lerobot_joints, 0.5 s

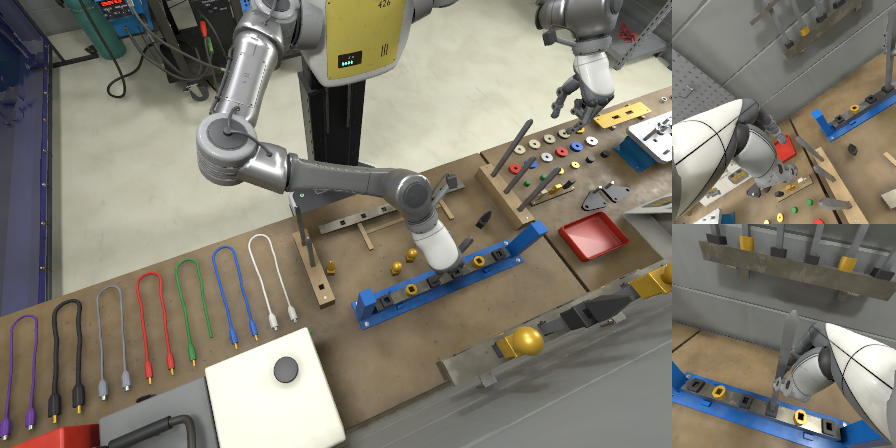R joints 80 50 -89 107 42 -49 109, 714 -38 1017, 3 42 -91, 100 -7 -1, 0, tips 16 38 134, 18 59 136, 7 48 68, -11 46 60. L joints 104 98 -102 141 64 -58 73, 540 331 1147, 0 0 -100, -100 0 0, 22, tips 14 -24 134, 16 -78 135, 7 -47 80, -11 -44 71. Torso joints 760. Base. Camera 879 -390 1727, -44 18 -88, 38 92 0
{"right_j1.pos": 79.9, "right_j2.pos": 49.7, "right_j3.pos": -88.9, "right_j4.pos": 106.8, "right_j5.pos": 42.1, "right_j6.pos": -48.5, "right_j7.pos": 108.9, "right_grip.pos": 0, "right_thumb_x.pos": 16.5, "right_thumb_y.pos": 38.0, "right_thumb_z.pos": 134.2, "right_index_x.pos": 18.0, "right_index_y.pos": 59.4, "right_index_z.pos": 135.9, "right_middle_x.pos": 6.6, "right_middle_y.pos": 48.3, "right_middle_z.pos": 67.6, "right_ring_x.pos": -10.9, "right_ring_y.pos": 46.2, "right_ring_z.pos": 60.0, "left_j1.pos": 103.7, "left_j2.pos": 98.1, "left_j3.pos": -102.4, "left_j4.pos": 140.5, "left_j5.pos": 64.3, "left_j6.pos": -58.3, "left_j7.pos": 73.4, "left_grip.pos": 21, "left_thumb_x.pos": 14.3, "left_thumb_y.pos": -24.3, "left_thumb_z.pos": 133.6, "left_index_x.pos": 16.2, "left_index_y.pos": -77.5, "left_index_z.pos": 135.5, "left_middle_x.pos": 6.7, "left_middle_y.pos": -46.8, "left_middle_z.pos": 79.7, "left_ring_x.pos": -11.0, "left_ring_y.pos": -43.7, "left_ring_z.pos": 71.0, "t1.pos": 759.8, "forward.pos": 0.0, "left.pos": 0.0, "turn_left.pos": 0.0}

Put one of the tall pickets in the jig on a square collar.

{"right_j1.pos": 78.8, "right_j2.pos": 49.5, "right_j3.pos": -89.8, "right_j4.pos": 106.6, "right_j5.pos": 40.0, "right_j6.pos": -47.8, "right_j7.pos": 110.0, "right_grip.pos": 0, "right_thumb_x.pos": 22.5, "right_thumb_y.pos": 71.0, "right_thumb_z.pos": 119.2, "right_index_x.pos": 23.8, "right_index_y.pos": 25.7, "right_index_z.pos": 117.9, "right_middle_x.pos": 6.6, "right_middle_y.pos": 48.3, "right_middle_z.pos": 67.4, "right_ring_x.pos": -10.8, "right_ring_y.pos": 46.0, "right_ring_z.pos": 60.4, "left_j1.pos": 103.4, "left_j2.pos": 98.1, "left_j3.pos": -102.6, "left_j4.pos": 140.6, "left_j5.pos": 63.7, "left_j6.pos": -58.1, "left_j7.pos": 73.7, "left_grip.pos": 20, "left_thumb_x.pos": 14.6, "left_thumb_y.pos": -24.5, "left_thumb_z.pos": 133.7, "left_index_x.pos": 16.0, "left_index_y.pos": -77.2, "left_index_z.pos": 135.5, "left_middle_x.pos": 7.1, "left_middle_y.pos": -46.9, "left_middle_z.pos": 80.1, "left_ring_x.pos": -11.0, "left_ring_y.pos": -43.3, "left_ring_z.pos": 70.4, "t1.pos": 762.2, "forward.pos": 0.0, "left.pos": -0.1, "turn_left.pos": 0.0}
